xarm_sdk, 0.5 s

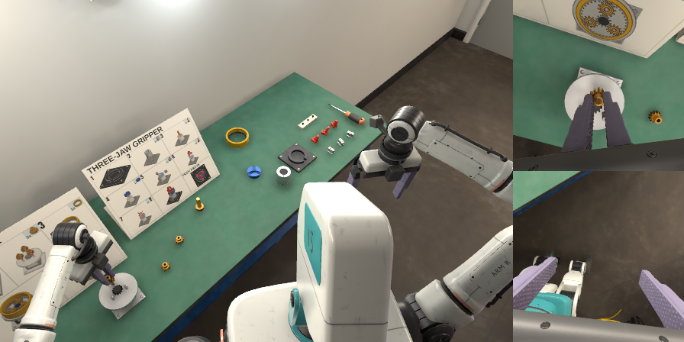R 364 -248 356, 0 0 -100, 0 -100 0, 128. L 358 512 118, 0 0 -100, 88 -48 0, 15. Base. Camera -96 140 1103, 62 -10 -78, -16 -99 0
right.set_servo_cartesian([364.2, -248.0, 356.5, -180.0, -0.1, -0.1])
right.set_gripper_position(850)
left.set_servo_cartesian([358.1, 511.9, 118.0, 180.0, 0.1, 61.3])
left.set_gripper_position(99)
base.move(0.0, 0.0, 0.0)

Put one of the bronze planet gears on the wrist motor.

right.set_servo_cartesian([364.2, -248.0, 356.4, -180.0, 0.0, -0.1])
left.set_servo_cartesian([356.4, 511.0, 93.3, 179.9, 0.1, 61.0])
left.set_gripper_position(8)
base.move(0.0, 0.1, 0.0)
